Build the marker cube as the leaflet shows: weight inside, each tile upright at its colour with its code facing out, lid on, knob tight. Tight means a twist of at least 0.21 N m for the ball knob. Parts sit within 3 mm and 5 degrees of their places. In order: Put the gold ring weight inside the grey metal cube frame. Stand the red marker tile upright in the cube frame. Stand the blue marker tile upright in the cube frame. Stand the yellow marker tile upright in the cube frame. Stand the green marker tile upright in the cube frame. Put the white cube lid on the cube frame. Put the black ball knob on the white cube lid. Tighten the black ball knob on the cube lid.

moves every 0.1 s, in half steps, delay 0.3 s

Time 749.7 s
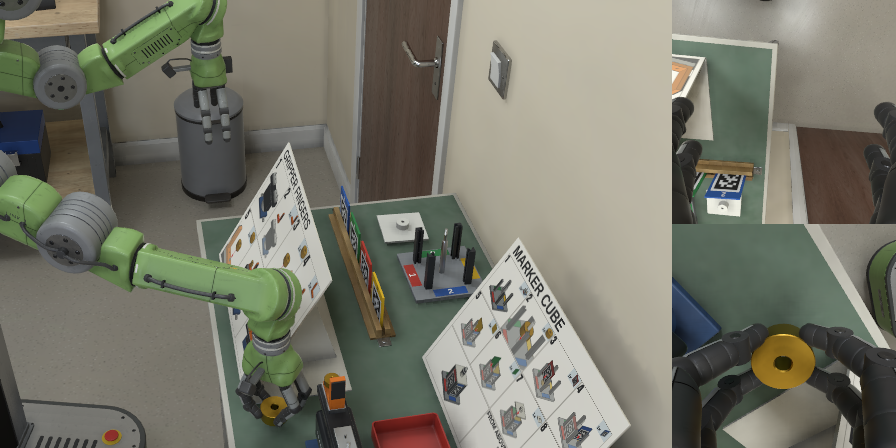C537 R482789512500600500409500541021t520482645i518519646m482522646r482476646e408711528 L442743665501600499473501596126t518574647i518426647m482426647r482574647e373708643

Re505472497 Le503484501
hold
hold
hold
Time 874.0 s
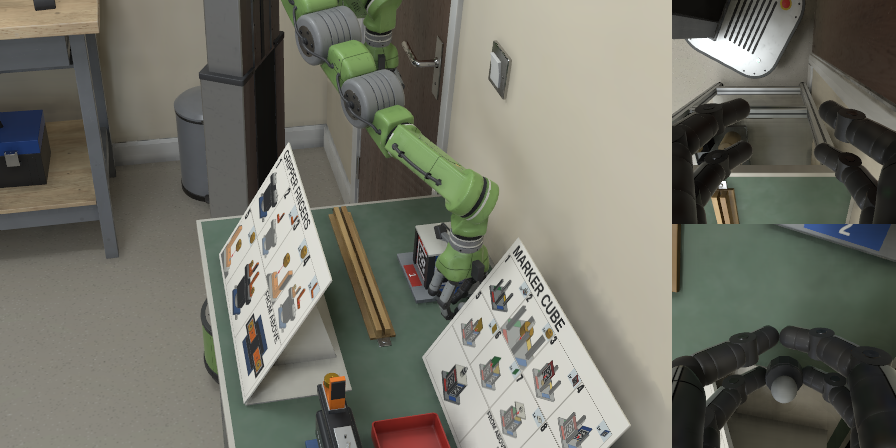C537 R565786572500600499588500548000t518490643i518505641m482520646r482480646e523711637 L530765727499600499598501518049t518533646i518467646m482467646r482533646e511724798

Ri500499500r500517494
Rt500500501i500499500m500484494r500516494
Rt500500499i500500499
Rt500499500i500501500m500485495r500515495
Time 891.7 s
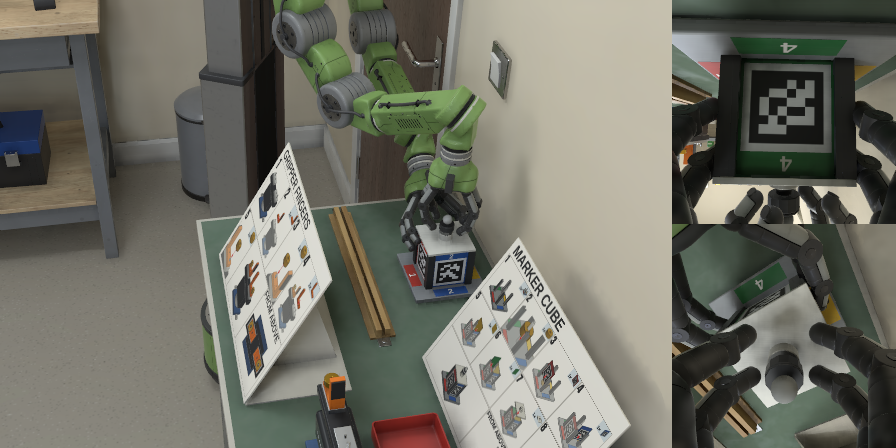C537 R563772616500600499597500475038t518473646i518526647m482527646r482473646e512734669 L560788623517550415598500520091t518555647i518448647m482452647r482550647e527732746

R497498497498442501500
R498496501500424500500 Li500520499m500515499r500481499
R497498503500408500500 Lt500490500i500521499m500517499r500480499
R499498503500400500500
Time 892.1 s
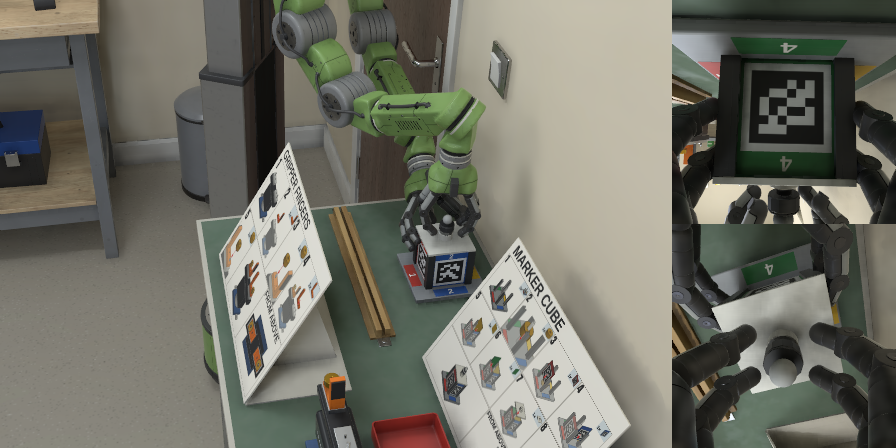C537 R562772613500600499600500504038t518473646i518526647m482527646r482473646e512732668 L560788623517550415598500520091t518555647i518448647m482452647r482551647e527732746

R499496503500396500500
R499496503500394500500 Lt500491501i500520500m500516499r500481500
R499498503500396500500
R497500503500396500500 Lt500492501i500518500m500514500r500483500
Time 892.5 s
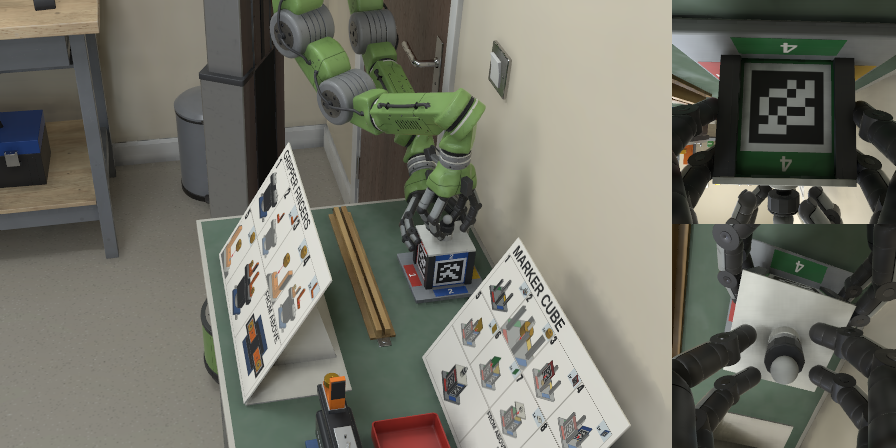C537 R562772614500600500575500566038t518473646i518527647m482527646r482473646e511730668 L560788623517550415598500520091t518555647i518448647m482452647r482550647e527732746

R498498505500396500500
R500498504499396498500e497482503 Lt500491500i500520499m500516499r500481499e501500497
R499496503499394498500 Lt500490500i500521499m500517499r500480499
R498498501500396500500
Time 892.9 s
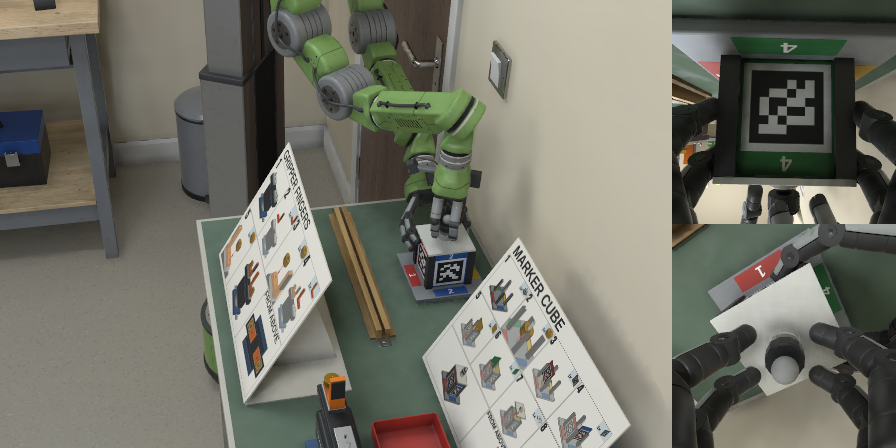C537 R562772614500600500508500600038t518473646i518527647m482527646r482473646e511728669 L560788623517550415598500520091t518555648i518448647m482452647r482551647e527732746

R499498503498396501500
R500498504500396500500 Lt500491501i500519500m500515499r500482500
R499498503500396500500
R497498503500396500500 Lt500492501i500518500m500514500r500483500
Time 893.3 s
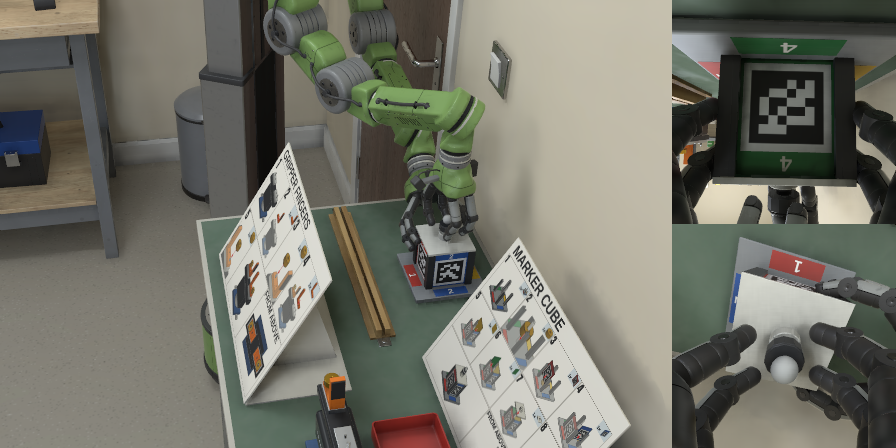C537 R562772614500600501436499577038t518473646i518527647m482527646r482473646e510724669 L560788623517550415598500520091t518555647i518448647m482452647r482550647e527732746

R497498503499396498500
R499498503499396498500 Li500519499m500515499r500482499
R499498503500394500500 Lt500490500i500521499m500516499r500481499
R499498503498396501500 Lm500517499r500480499
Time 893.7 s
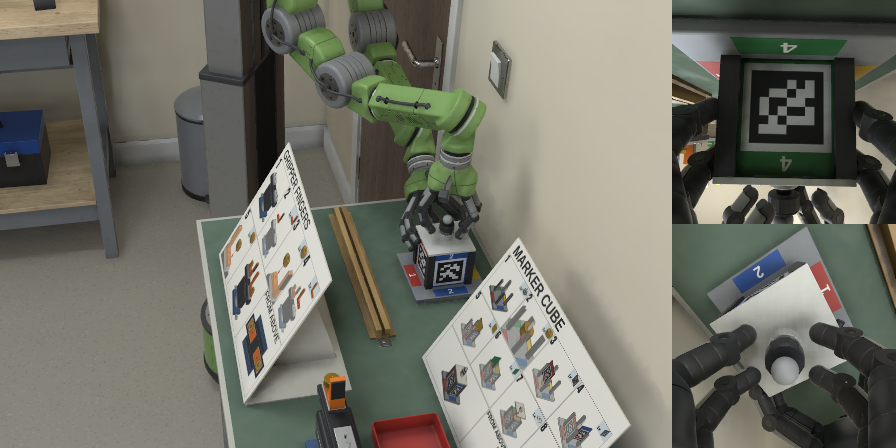C537 R562772614500600501401499511038t518473646i518527647m482527646r482473646e510721670 L560788623517550415598500520091t518555647i518448647m482452647r482551647e527732746

R499496503500396500500
R499498503500400500500 Lt500491501i500520500m500516499r500481500
R499498503500418500500 Lt500492501i500519500m500515499r500483500
R497498503500442500500 Li500518500m500514500
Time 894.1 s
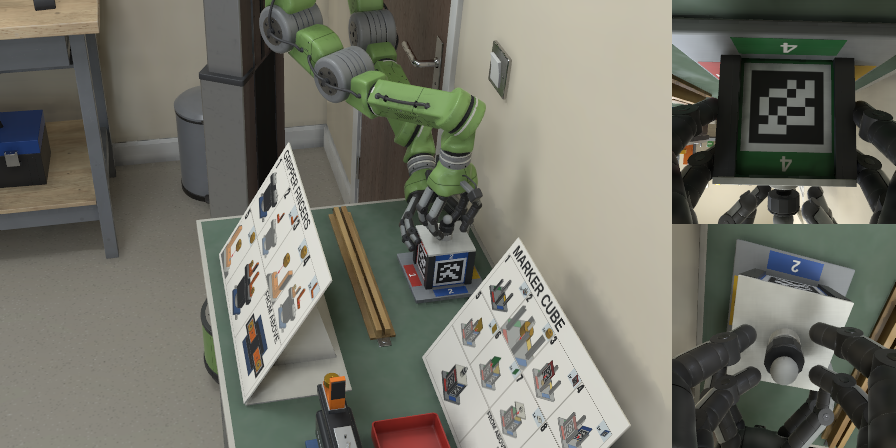C537 R562772614499600500421499439038t518473646i518527647m482527646r482473646e510718670 L560788623517550415598500520091t518555647i518448647m482452647r482550647e527732746

R499498503500464500500
R499498503499480498500 Li500520499m500515499r500482499
Lt500490501m500516499r500481499
R499498503500498500500 Li500521500m500517499r500480499
